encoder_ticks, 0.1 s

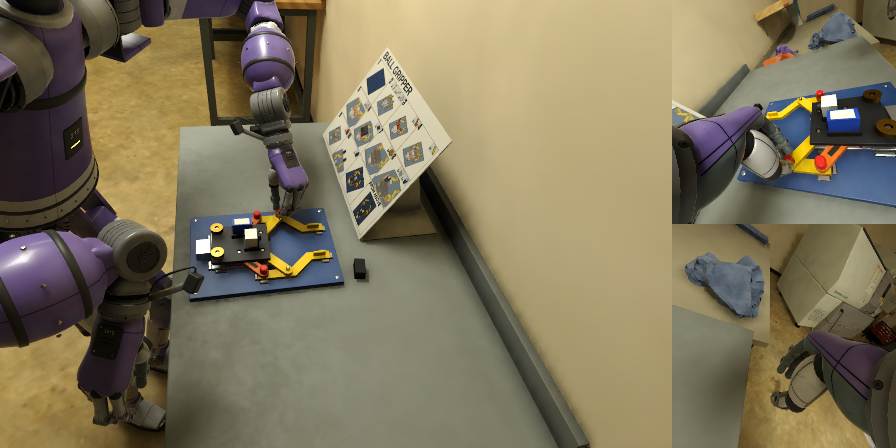R joints 72 72 -74 130 48 -113 144, 341 -361 929, 0 0 -100, 2 -100 0, 28, tips 15 25 124, 24 68 125, 6 69 125, -10 40 66. L joints 105 59 -118 122 45 -30 54, 405 118 888, -11 -14 -98, -81 58 1, 7, tips 15 -36 124, 22 -58 126, 7 -57 125, -10 -43 56. Torso joints 475. Base. Camera 624 -582 1575, -9 71 -70, 97 22 10
2872,2870,1211,3527,2589,763,3684,28,15,25,124,24,68,125,6,69,125,-10,40,66,3244,2716,702,3431,2559,1707,2659,7,15,-36,124,22,-58,126,7,-57,125,-10,-43,56,475,0,0,2048

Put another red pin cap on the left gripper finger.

2871,2869,1211,3527,2589,763,3684,28,14,25,124,24,67,125,6,69,125,-10,40,65,3238,2714,703,3425,2555,1710,2660,0,19,-59,115,20,-40,118,6,-50,122,-10,-43,56,475,0,0,2048
